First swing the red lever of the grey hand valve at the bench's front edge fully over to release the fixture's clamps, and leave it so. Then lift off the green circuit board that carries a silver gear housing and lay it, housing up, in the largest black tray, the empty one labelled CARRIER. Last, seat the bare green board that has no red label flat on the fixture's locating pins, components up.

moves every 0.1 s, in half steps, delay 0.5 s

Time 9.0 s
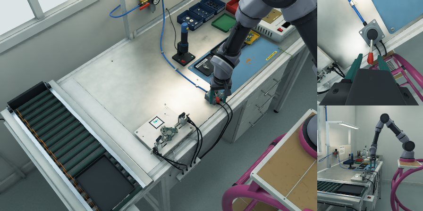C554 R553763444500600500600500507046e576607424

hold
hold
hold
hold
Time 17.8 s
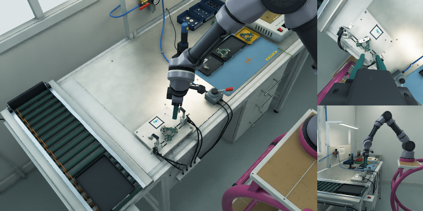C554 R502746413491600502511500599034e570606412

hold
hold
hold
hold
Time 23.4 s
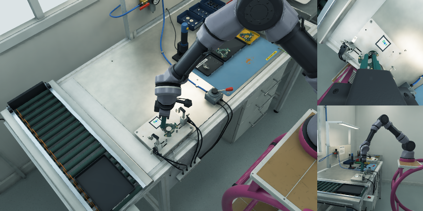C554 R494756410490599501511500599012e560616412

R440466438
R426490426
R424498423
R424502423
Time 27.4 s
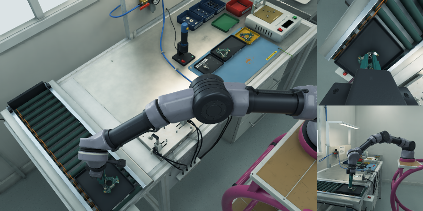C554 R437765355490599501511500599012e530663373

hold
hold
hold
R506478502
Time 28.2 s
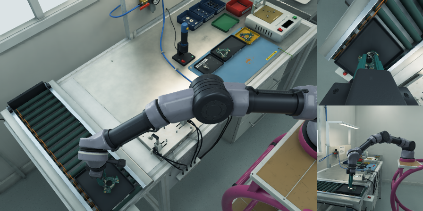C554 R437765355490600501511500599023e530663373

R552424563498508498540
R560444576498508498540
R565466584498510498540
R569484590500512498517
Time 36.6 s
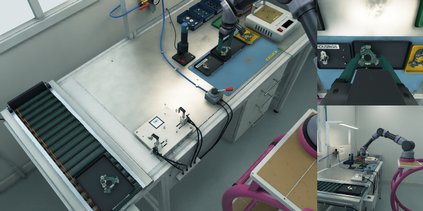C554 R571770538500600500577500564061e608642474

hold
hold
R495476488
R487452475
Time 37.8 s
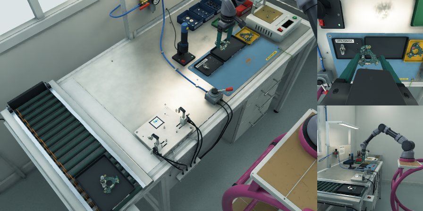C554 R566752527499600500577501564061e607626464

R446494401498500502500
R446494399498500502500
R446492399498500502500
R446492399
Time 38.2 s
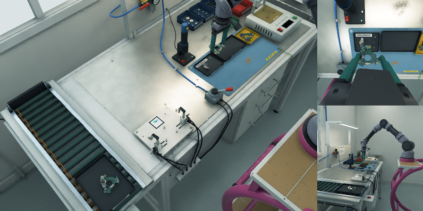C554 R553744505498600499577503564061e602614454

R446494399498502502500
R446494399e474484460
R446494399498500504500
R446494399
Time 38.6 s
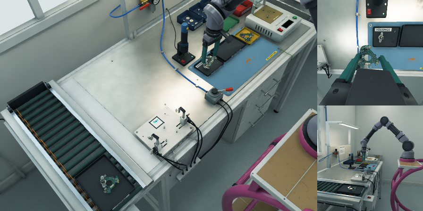C554 R543743487496600498577504564061e596609444

R448494399
R446492399500500502500
R448494401498500504500
R446494401
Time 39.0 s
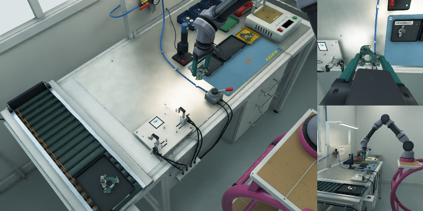C554 R530743463495600497577506563061e589605436

R446494399
R446494399498500502500
R448494401498502504500
R450500405
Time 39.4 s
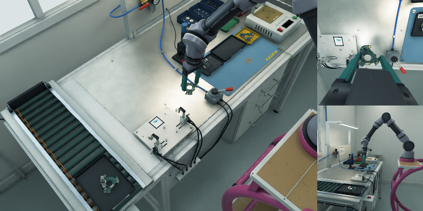C554 R520742445493600496577508563061e582603425

R457530417500500502500
R468564438
R482582465
R495582488500500502500
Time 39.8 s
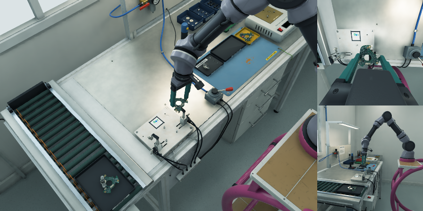C554 R508741424492600495578510562061e575603415

R500564498
R500542498
R500520498
R502510498
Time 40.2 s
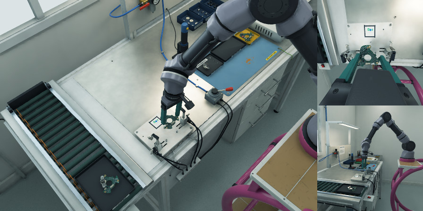C554 R500755411491599495578510562061e563611409

hold
R502498500
hold
hold
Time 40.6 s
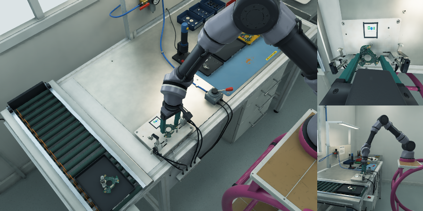C554 R500764410491599495577511562061e558617410

hold
hold
R502498500
R504498500
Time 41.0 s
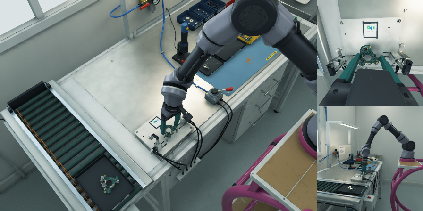C554 R500764411491599495577511562061e557618410

hold
hold
hold
hold
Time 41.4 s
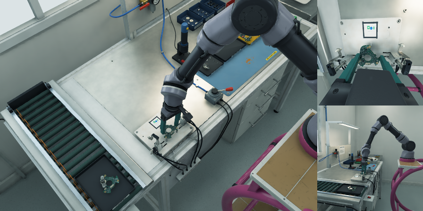C554 R500764411491599495577511562061e557618410

hold
hold
hold
hold
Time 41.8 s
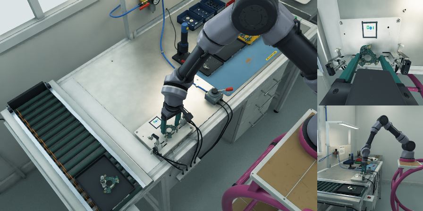C554 R501764411491599495577511562061e558618411

hold
hold
R502508500
R502518500
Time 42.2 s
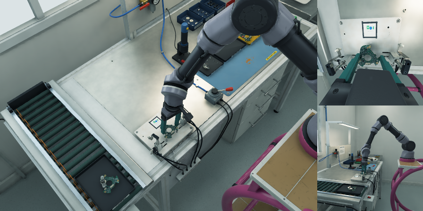C554 R501764411491599495577511562061e558618411

R500518500
R502510498
R502506498
R502506500
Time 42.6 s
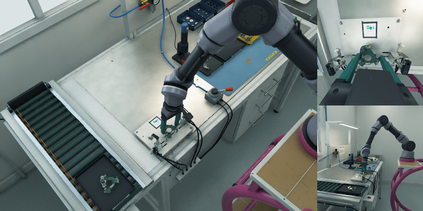C554 R501765411491599495577511562061e557618411

R500508500
R500506498
R502504498
hold
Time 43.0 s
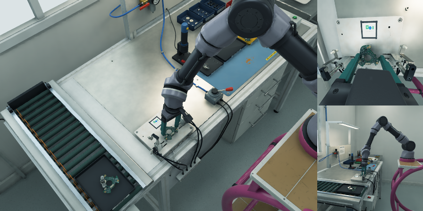C554 R501768411491599495577511562061e556620411

hold
R502498498
hold
hold
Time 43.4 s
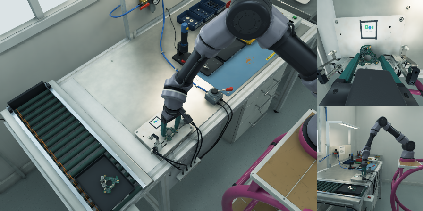C554 R500769411491599495578511562061e555622411

hold
R500498500500500500514
R500498500500500500511
hold
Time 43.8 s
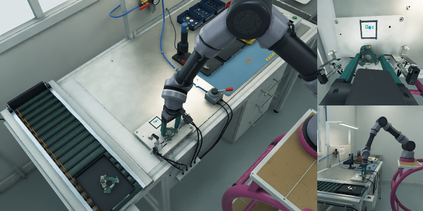C554 R501769411491599495577511562061e555621411

hold
hold
hold
R502494498
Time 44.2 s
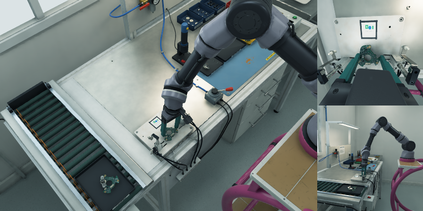C554 R500769411491599495577511562061e555622411

R502486498
R502474498
R502460498
R504444500
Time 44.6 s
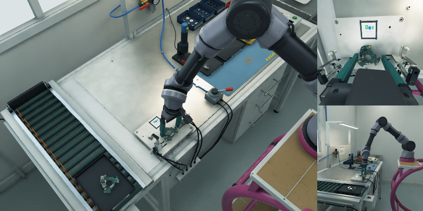C554 R500769411491599495577511562072e555622411

R506424502
R508408502
R510404503
R510416503
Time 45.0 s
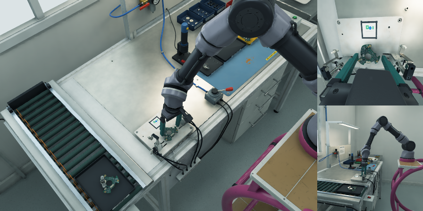C554 R501763411491599495577511562072e557618411

R508434502
R504456500
R502478500
R502492500
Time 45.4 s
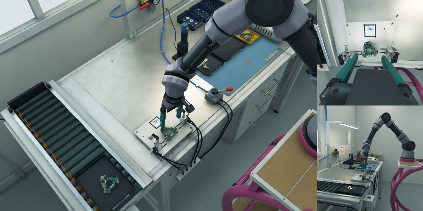C554 R502747412490599495577511562072e567607409

hold
hold
hold
hold
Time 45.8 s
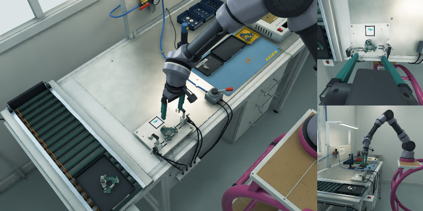C554 R503737412490599495577511562072e573601407

hold
hold
hold
hold
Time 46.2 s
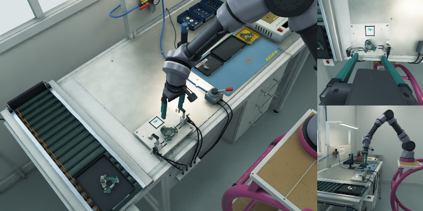C554 R503737412491599495577511562072e573601407

hold
hold
hold
hold
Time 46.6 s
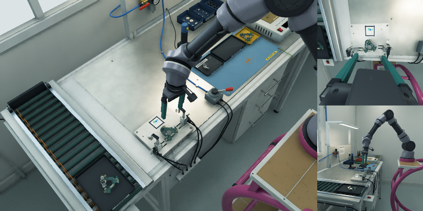C554 R503737412491599495577511562072e573601407

hold
hold
hold
hold
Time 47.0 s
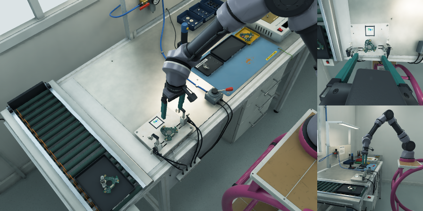C554 R503737412491599495577511562072e573601407

hold
hold
hold
hold
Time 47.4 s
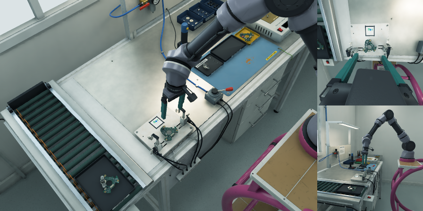C554 R503737412491599495577511562072e573601407

hold
hold
hold
hold
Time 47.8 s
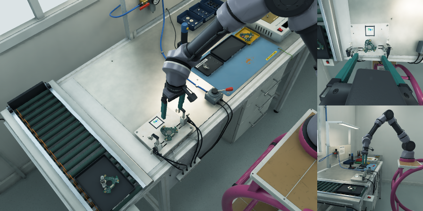C554 R503737412491599495577511562072e573601407

hold
hold
hold
hold
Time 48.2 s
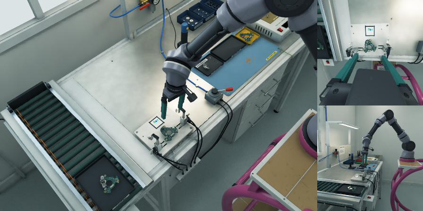C554 R503737412491599495577511562072e573601407

hold
hold
hold
hold
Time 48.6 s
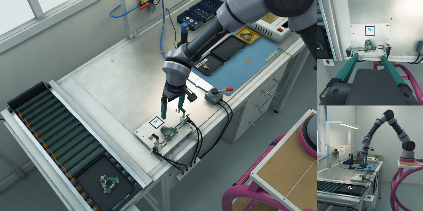C554 R503737412491599495577511562072e573601407

hold
hold
hold
hold
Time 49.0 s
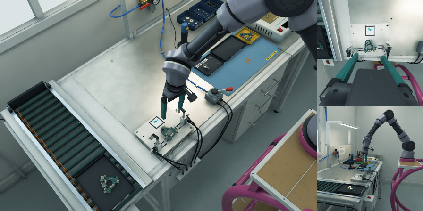C554 R503737412491599495577511562072e573601407

hold
hold
hold
hold
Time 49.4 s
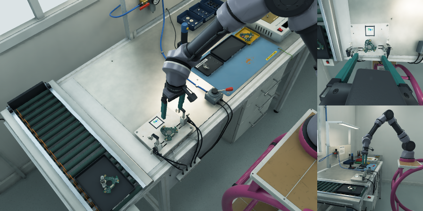C554 R503737412491599495577511562072e573601407

done
